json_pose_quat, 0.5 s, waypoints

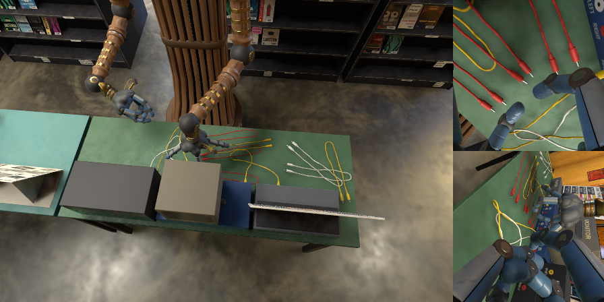R 462 -129 952, 30 87 -40, 87 -8 49, 0, tips 0 17 152, 17 0 179, 0 -24 111, -17 0 179. L 586 116 858, 0 0 -100, 95 30 0, 25, tips 0 23 162, 146 0 158, 0 -22 163, -146 0 158. Base. Camera 1104 346 2061, -41 -7 -91, -11 99 -3
{"right": {"position": [0.462, -0.129, 0.952], "rotation": [0.181, -0.523, -0.652, -0.518], "gripper": 0.000, "thumb": [0.000, 0.017, 0.152], "index": [0.017, 0.000, 0.179], "middle": [0.000, -0.024, 0.111], "ring": [-0.017, 0.000, 0.179]}, "left": {"position": [0.586, 0.116, 0.858], "rotation": [0.002, -0.592, -0.806, 0.001], "gripper": 0.025, "thumb": [0.000, 0.023, 0.162], "index": [0.146, 0.000, 0.158], "middle": [0.000, -0.022, 0.163], "ring": [-0.146, 0.000, 0.158]}, "base": [0.000, 0.000, 0.000]}

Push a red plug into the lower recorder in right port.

{"right": {"position": [0.462, -0.130, 0.952], "thumb": [0.000, 0.019, 0.154], "middle": [0.000, -0.026, 0.113]}, "left": {"position": [0.577, 0.139, 0.821], "rotation": [0.002, -0.552, -0.834, 0.000], "index": [0.145, 0.000, 0.158], "middle": [0.000, -0.022, 0.162]}}
